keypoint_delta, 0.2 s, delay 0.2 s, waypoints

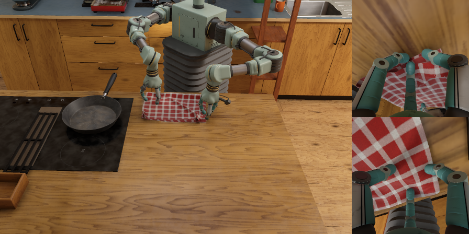R -114 963 1386, 0 100 0, -52 -1 85, 60, tips 0 -38 146, 33 19 147, -33 19 146. L 159 965 1265, -10 99 5, -2 5 -100, 20, tips 0 32 145, 10 -5 146, -10 -5 146. Camera 980, 0 62 79, 100 -1 0

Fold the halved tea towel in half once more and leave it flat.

R500501501498499501503500493t500500500i500500500m500500500 L500503499501500490502498511t500512503i500499500m499499501
